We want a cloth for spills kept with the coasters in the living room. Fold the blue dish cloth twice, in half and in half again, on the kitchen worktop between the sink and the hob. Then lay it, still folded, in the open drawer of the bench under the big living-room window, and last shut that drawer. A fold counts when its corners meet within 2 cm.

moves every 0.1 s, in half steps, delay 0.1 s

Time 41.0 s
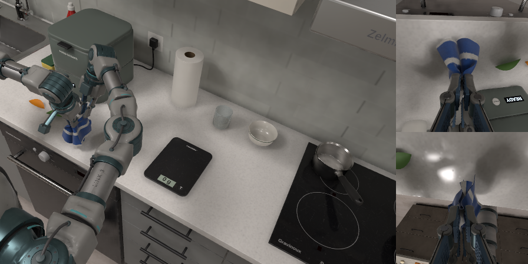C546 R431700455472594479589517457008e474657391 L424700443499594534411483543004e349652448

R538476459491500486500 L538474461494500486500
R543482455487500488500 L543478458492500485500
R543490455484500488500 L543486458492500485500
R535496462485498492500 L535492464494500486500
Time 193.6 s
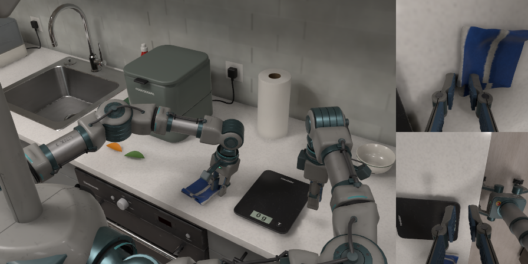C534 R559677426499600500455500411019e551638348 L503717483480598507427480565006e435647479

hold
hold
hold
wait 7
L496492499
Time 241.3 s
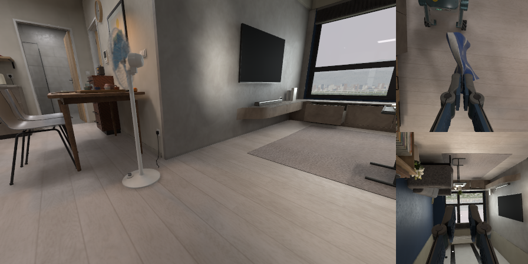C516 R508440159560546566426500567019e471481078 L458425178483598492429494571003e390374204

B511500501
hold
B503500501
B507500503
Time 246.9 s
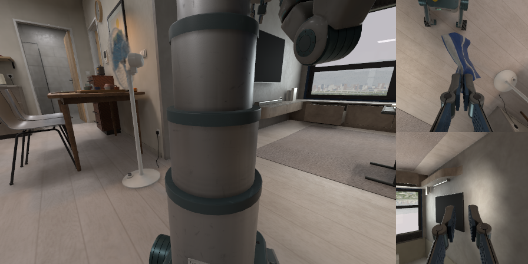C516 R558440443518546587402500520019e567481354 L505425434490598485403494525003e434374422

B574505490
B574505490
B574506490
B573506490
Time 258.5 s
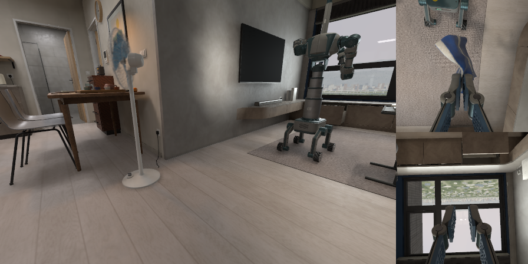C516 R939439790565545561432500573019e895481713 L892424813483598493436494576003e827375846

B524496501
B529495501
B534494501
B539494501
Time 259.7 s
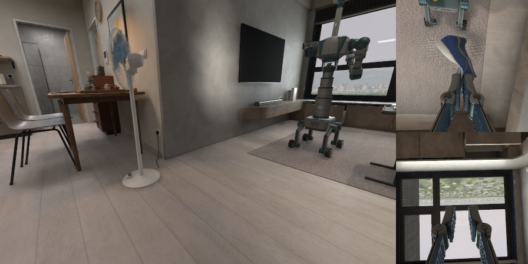C516 R992439821564546561431500572019e949481743 L944425844483598493435494576003e879375875

B570489502
B572489502
B572489502
B573489502
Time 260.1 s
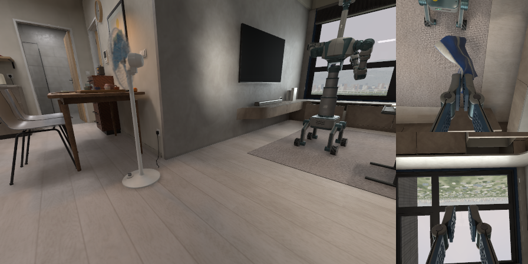C516 R999439837564546562431500572019e976481758 L971425859483598493434494575003e906375890

B573489502
B573489502
B573489502
B572489502
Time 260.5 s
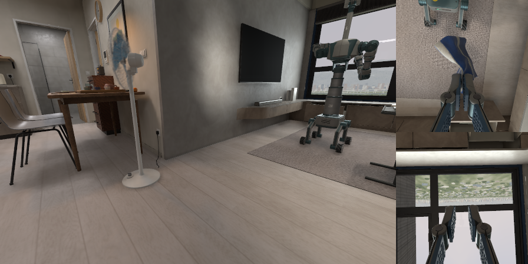C516 R999439853564546562430500572019e999481775 L999425876483598493434494575003e933375907

B570490502
B568490502
B566490502
B564490502
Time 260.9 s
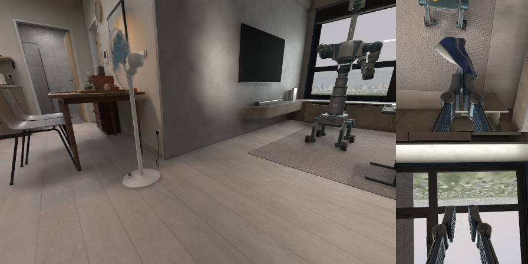C516 R999439869563546563430500571019e999481791 L999425891483598493433494574003e958375922

B561491502
B558491502
B554492502
B550492501
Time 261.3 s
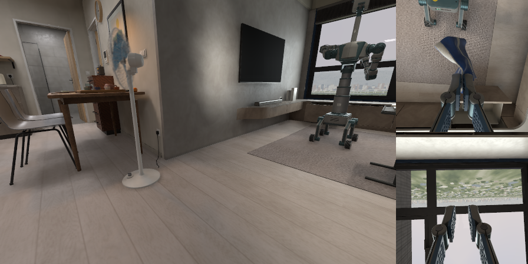C516 R999439883563546563429500571019e999481804 L999425905483598493433494574003e980375935

B546493501
B541494501
B536495501
B532495501
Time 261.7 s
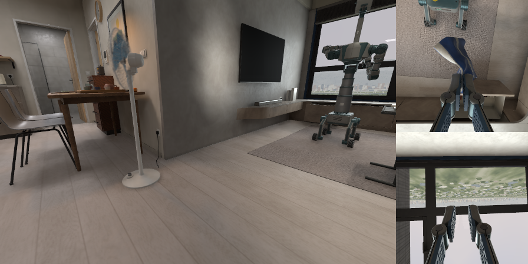C516 R999439893563546563429500570019e999481814 L999425914483598493433494574003e995375944

B527496501
B522497501
B516497501
B510498500
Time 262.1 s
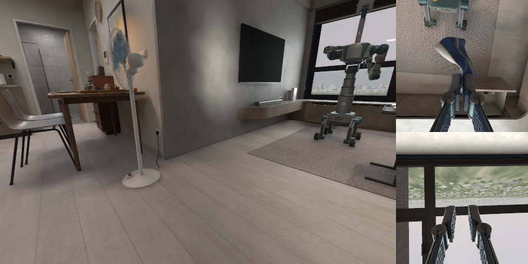C516 R999440898563546563429500570019e999481819 L999425920483598493433494574003e999375949

B505499500
hold
hold
hold
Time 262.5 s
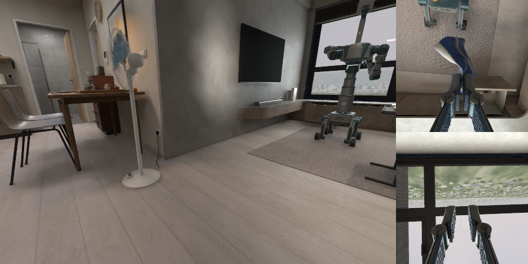C516 R999439899563545563429500570019e999481820 L999424920483598493433494574003e999375950

hold
hold
hold
hold
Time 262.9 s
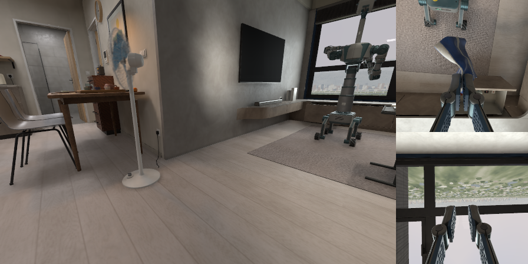C516 R999439899563546563429500570019e999481820 L999425920483598493433494574003e999375950

hold
hold
hold
hold
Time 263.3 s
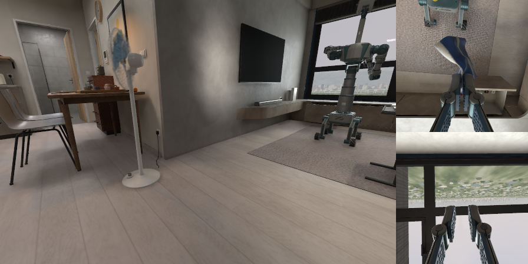C516 R999439899563546563429500570019e999481820 L999425920483598493433494574003e999375950

hold
hold
hold
hold
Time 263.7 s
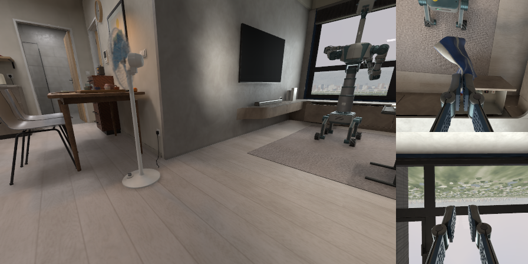C516 R999439899563546563429500570019e999481820 L999425920483598493433494574003e999375950

hold
hold
R498500495500494500500 L499500497503500497500
R496500494500488500500 L500500500505500493500
R494500493499482502500 L499502502506500490500
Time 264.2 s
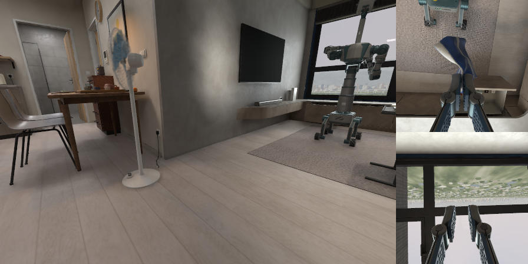C516 R999439899561546565427500568019e999481819 L999425921485599494432494573003e999374950

R494500493497476501500 L499502502509502488500
R495500492497474501500 L500502504511502487500
R495500492497474501500 L500502504510500487500
R495500492497476501500 L501500503510500487500
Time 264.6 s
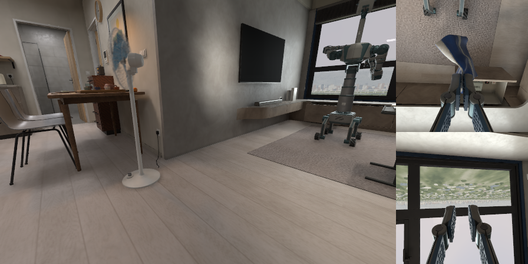C516 R999439898548547574416501554019e999481815 L999425922493600501432495574003e999374951

R495500492497476501500 L499500502510500487500
R493500491499474502500 L499502504510500487500
R493500491499474502500 L500502504510502487500
R495502492497474501500 L500500504510502487500
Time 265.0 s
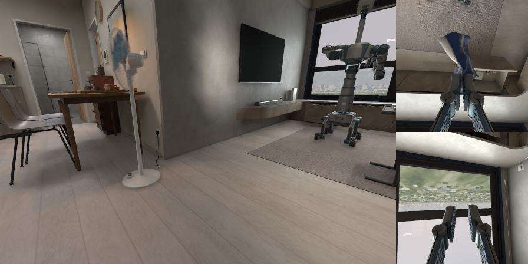C516 R999439896533549581407501538019e999481812 L999425923504600508432497573003e996373952

R495502492497476501500 L499500504511500487500
R493500491497476501500 L499502504511500487500
R493500491497474501500 L500502504510500487500
R495500492497474501500 L500502504510500487500e485492501
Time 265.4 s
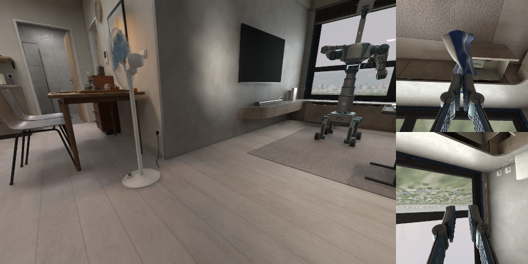C516 R999439895518551584402501520019e999479809 L999425925513598516432498573003e993373953

R495500492497474501500 L500502504510500487500
R494500489497476501500 L499500504510500487500
R494500489499476502500 L499500504510502487500
R493500491499474502500 L500500504511502487500
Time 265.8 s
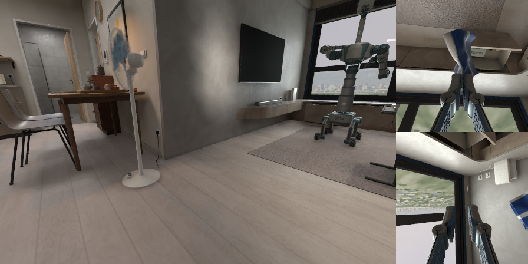C516 R999438893501553585400501501019e999477807 L999425926523595522432499573003e989372953

R492500493497474501500 L500502504511500487500
R495500492497480501500 L499502502508500490500
R497500492500486500500 L498500499505500493500
R497500497500492500500 L498500499
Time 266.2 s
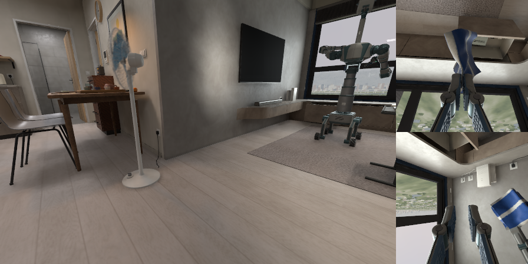C516 R999438892487554583401500485019e999475807 L999425927531591529432500574003e987372954

L498500499501500498500
L499502497
R499502497
hold
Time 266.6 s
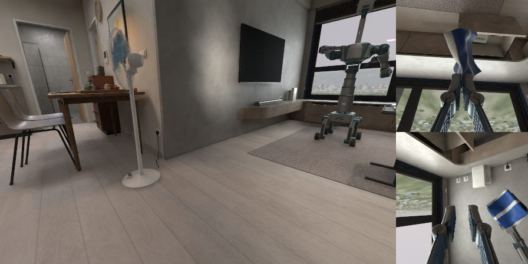C516 R999438892485554583402500482019e999475807 L999425927532590529432500573003e987373954

hold
R501504498 L501502498
R501506496 L501504496
R501506496
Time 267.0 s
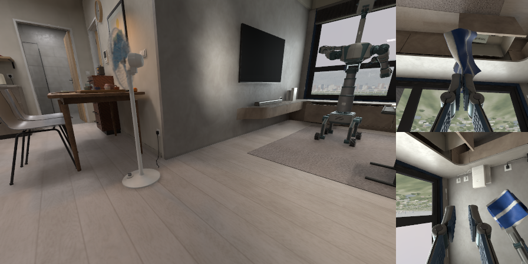C516 R999439892485554583402500482019e999475807 L999425927532590529432500573003e987373954

hold
L499502497
hold
hold
hold
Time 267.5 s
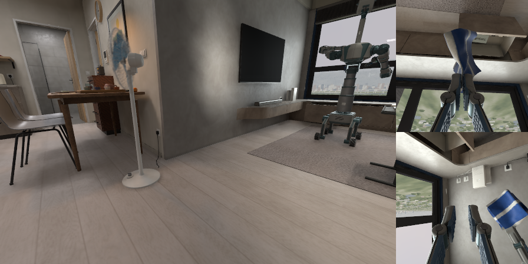C516 R999439892485554583402500482019e999475806 L999425927532590529432500574003e988373954

hold
hold
hold
B504500500
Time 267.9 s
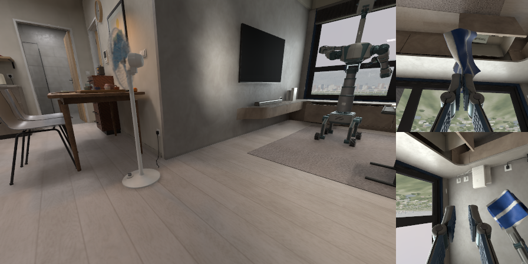C516 R999439892485554583402500482019e999475806 L999425927532590529432500574003e988373954

B510500500
B519500500
B527501501
B536501501
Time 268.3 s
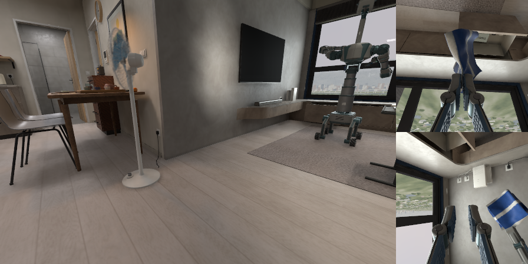C516 R999438895485554583402500482019e999475811 L999425931532590529432500573003e993373959

B543501500
B550501500
B556501501
B561501501
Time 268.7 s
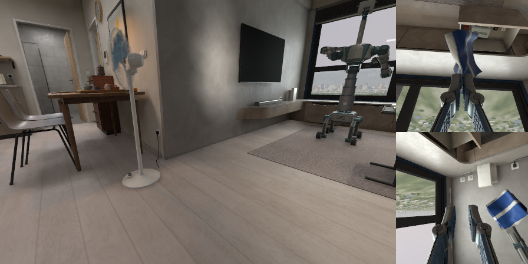C516 R999439908485554583402500482019e999475825 L999425944532590529432500573003e999373973

L500502500 B564501501
B567502501
B570502501
B571501501
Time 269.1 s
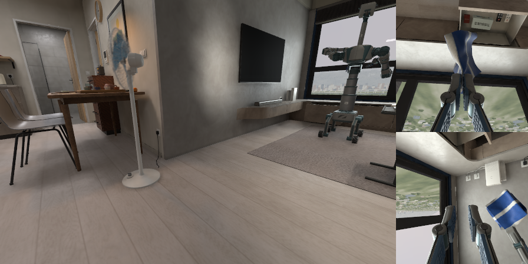C516 R999439927485554583402500482019e999475845 L999425963532590530432500573003e999373992

B570501501
B568501501
B566502501
B562502501
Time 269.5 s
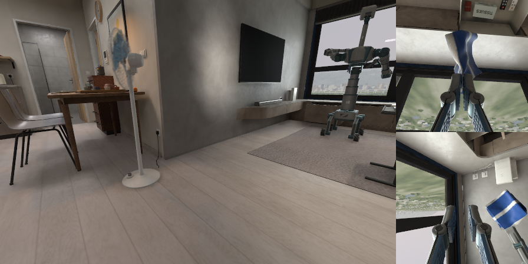C516 R999439948484554583402500481019e999475865 L999425983532590529432500573003e999373999

B558501500
B552501500
B546501501
B539501501
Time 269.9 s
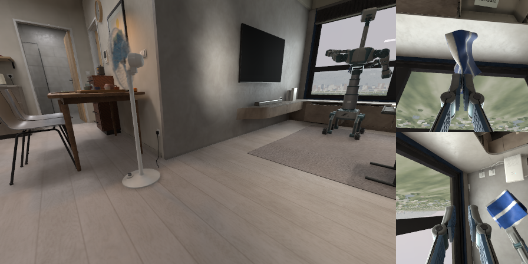C516 R999439964484554583402500481019e999475880 L999426999531590529431500573003e999373999

B531500500
B522500500
B514500500
hold
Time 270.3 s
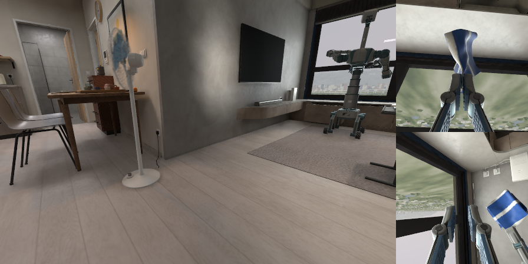C516 R999439972484554583402500481019e999475887 L999426999531590529431500573003e999373999

hold
hold
B500500500
R502506501 L502506501
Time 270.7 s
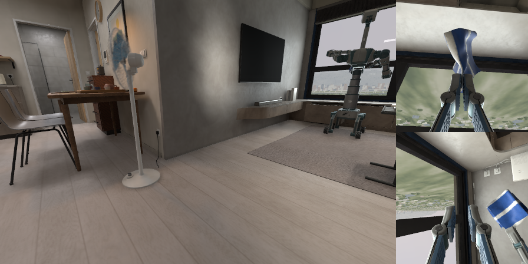C516 R999439972484554583402500481019e999475887 L999425999532590530431500573003e999373999

R502510501e513500494 L502512501e507520505
R499518497e520508486 L499518497e507538509
R498526495e522516487 L497524497e509548510
R499532497e519522490 L499530497e509552510
